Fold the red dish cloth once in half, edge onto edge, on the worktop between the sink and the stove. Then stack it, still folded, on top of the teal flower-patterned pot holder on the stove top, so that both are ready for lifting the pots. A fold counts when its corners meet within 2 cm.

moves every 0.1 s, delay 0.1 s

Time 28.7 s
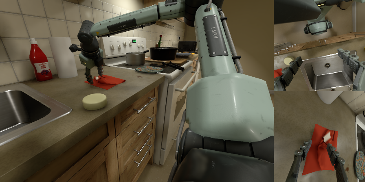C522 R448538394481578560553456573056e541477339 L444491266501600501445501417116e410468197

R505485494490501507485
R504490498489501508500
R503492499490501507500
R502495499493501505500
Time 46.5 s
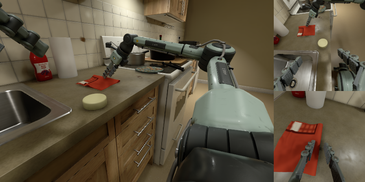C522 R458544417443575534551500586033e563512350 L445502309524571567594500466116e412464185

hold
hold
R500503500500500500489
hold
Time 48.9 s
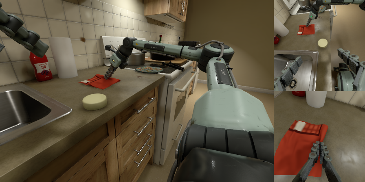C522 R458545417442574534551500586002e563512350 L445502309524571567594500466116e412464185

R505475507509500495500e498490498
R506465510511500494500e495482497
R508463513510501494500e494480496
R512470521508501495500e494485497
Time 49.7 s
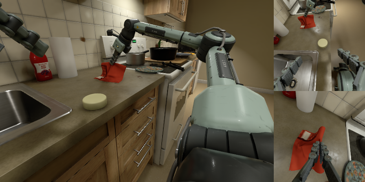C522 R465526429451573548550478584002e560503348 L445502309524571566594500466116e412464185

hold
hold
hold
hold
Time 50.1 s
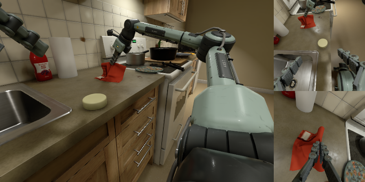C522 R465526429451572549550478584002e560503348 L445502309524571567594500466116e412464185

hold
hold
hold
hold
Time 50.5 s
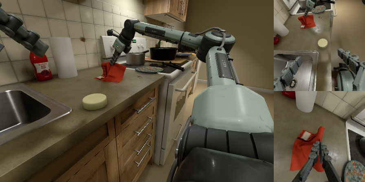C522 R465526429451572548550478584002e560503348 L445502309524571567594500466116e412464185

hold
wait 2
R511498516500502499500
R523497532500504499500
R528497537500506500500
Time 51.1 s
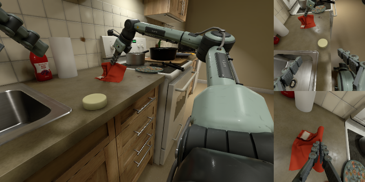C522 R467526431452573549551477583002e560503349 L445502309524571567594500466116e412464185

R529496535501508500500
R530496534501510500500
R531497533501511500500
R532498531501513500500
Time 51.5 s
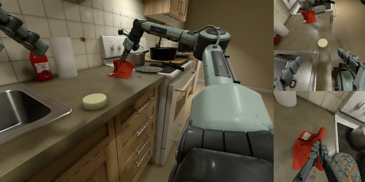C522 R480524447457573554560478577002e557501349 L445502309524571567594500466116e412464185

R534497528501516499500
R535497526501518499500e494497501
R536498524501518500500
R536500522500517500500
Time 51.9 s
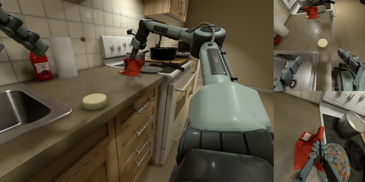C522 R497523461473573563577478559002e553500350 L445502309524571567594500466116e412464185

R536499521500515500500
R537499519501514500500
R537501518501513500500
R537501517500511499500
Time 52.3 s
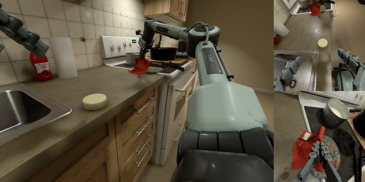C522 R512523469485572567588478543002e551499350 L445503309524571567594500466116e412464185

R537501516500509499500
R535504514501506500500
R532509512501504500500
R527516509
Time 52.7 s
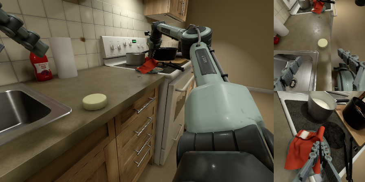C522 R528524475495572569593478531002e547501352 L445502309524571567594500466116e412464185

R521521507
R518522506
R517520506
R516519505
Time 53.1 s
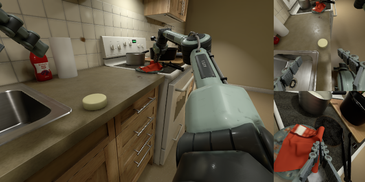C522 R539534479496572569593477529002e549507354 L445502309524571567594500466116e412464185

R515518505500500500527
R509511503
hold
hold
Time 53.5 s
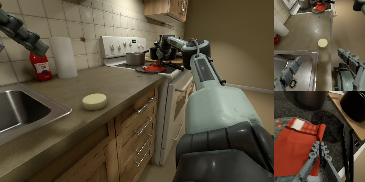C522 R544540481496572569593477529004e550509354 L445503309524571566594500466116e412464185

hold
hold
R500497498500500500512
R503484490e517497494
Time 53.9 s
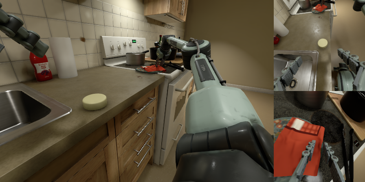C522 R544540481496572569593477529029e550509354 L445502309524571567594500466116e412464185

R505471481499500500527e526494488
R502463471497501501500
R497463465495501501536 L500500500
R492466462491501502500
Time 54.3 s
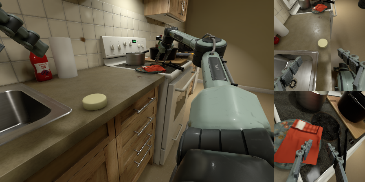C522 R545529473496573568593478529058e559507350 L445502309524571566594500466116e412464185

R488471460487502502533
R485477461486502502500
R484483465486501503500
R488490476490501502500
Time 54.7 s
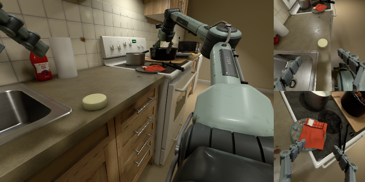C522 R540515456495583556594486529099e562499346 L445503309524571566594500466116e412464186

R493495487494501501500
R497498494
hold
hold
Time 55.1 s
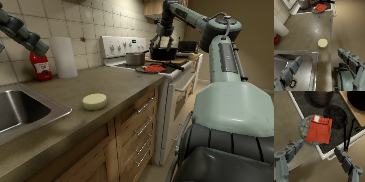C522 R537512449494588548595491529104e559495345 L445503309524571566594500466116e412464185

hold
hold
hold
hold
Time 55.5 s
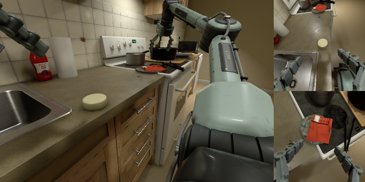C522 R537512449494588547595491530104e559495345 L445503309524571567594500466116e412464185

hold
hold
hold
hold
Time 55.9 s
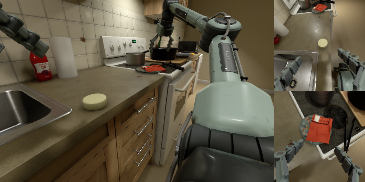C522 R537512449493588547595491530104e559495345 L445503309524571567594500466116e412464185

done
